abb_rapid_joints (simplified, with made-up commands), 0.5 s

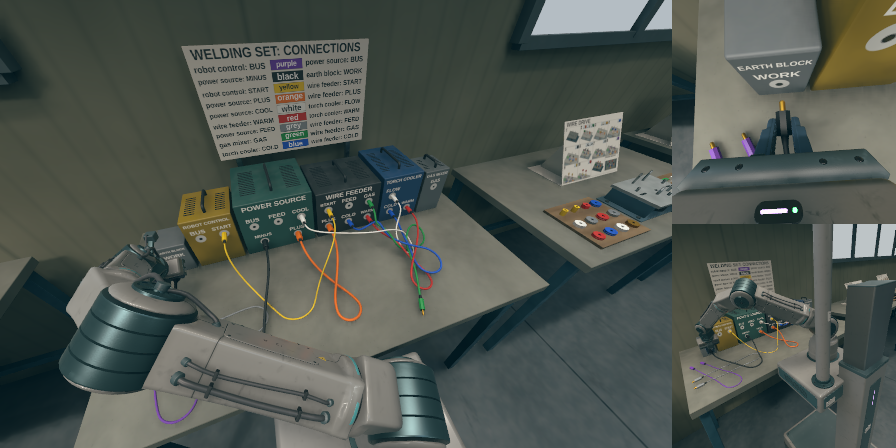R joints -72 56 -40 79 17 32 37, 571 471 57, 50 3 -86, 6 -100 0, 21. Torso joints 513. Base. Camera 3 127 681, 71 -21 -67, -29 -96 0
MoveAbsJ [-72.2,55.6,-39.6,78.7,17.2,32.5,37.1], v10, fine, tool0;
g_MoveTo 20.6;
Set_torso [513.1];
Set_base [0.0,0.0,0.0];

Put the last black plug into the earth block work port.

MoveAbsJ [-70.4,57.0,-39.1,75.5,17.3,33.8,37.0], v30, fine, tool0;
g_MoveTo 0.3;
Set_base [-0.1,0.0,0.0];
